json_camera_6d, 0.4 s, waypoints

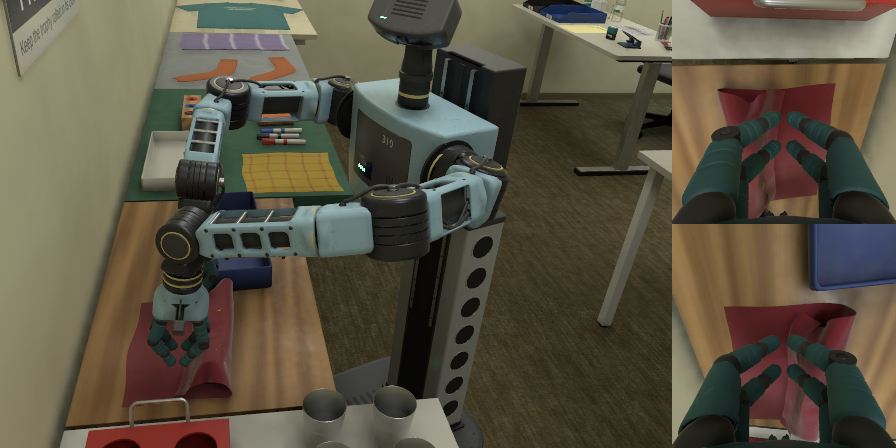R -272 115 1157, -16 86 48, 98 7 20, 6, tips 18 -11 131, 19 11 131, -19 11 131, -19 -11 131. L -256 206 999, -17 86 48, -98 -7 -21, 5, tips 19 10 131, 19 -11 131, -19 -11 131, -19 10 131. Base. Camera 767, 6 -86 -50
{"right": {"position": [-0.272, 0.115, 1.157], "rotation": [-0.141, -0.502, 0.853, 0.977, 0.070, 0.202], "gripper": 0.006, "thumb": [0.018, -0.011, 0.131], "index": [0.019, 0.011, 0.131], "middle": [-0.019, 0.011, 0.131], "ring": [-0.019, -0.011, 0.131]}, "left": {"position": [-0.256, 0.206, 0.999], "rotation": [0.146, 0.501, -0.853, -0.975, -0.071, -0.209], "gripper": 0.005, "thumb": [0.019, 0.010, 0.131], "index": [0.019, -0.011, 0.131], "middle": [-0.019, -0.011, 0.131], "ring": [-0.019, 0.010, 0.131]}, "base": [0.000, 0.000, 0.000]}

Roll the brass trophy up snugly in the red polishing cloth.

{"right": {"position": [-0.237, 0.105, 1.143], "rotation": [-0.141, -0.507, 0.850, 0.875, 0.338, 0.347], "gripper": 0.000, "thumb": [0.018, -0.005, 0.131], "index": [0.019, 0.006, 0.131], "middle": [-0.019, 0.006, 0.131], "ring": [-0.019, -0.006, 0.131]}, "left": {"position": [-0.222, 0.190, 1.002], "rotation": [0.149, 0.504, -0.851, -0.873, -0.338, -0.353], "gripper": 0.001, "thumb": [0.019, 0.007, 0.131], "index": [0.019, -0.007, 0.131], "middle": [-0.019, -0.007, 0.131], "ring": [-0.019, 0.008, 0.131]}, "base": [0.000, 0.000, 0.000]}
